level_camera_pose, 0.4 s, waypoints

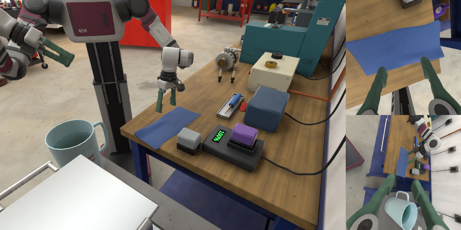R -359 255 667, 75 63 17, 60 -56 -57, 40. L -27 480 722, -8 99 -11, -62 -14 -78, 80. Camera 1453, 0 59 81, 100 0 0
R410564417575563517560444443040 L493620430492599489438486422080

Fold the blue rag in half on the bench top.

L493639431498600501436500424085
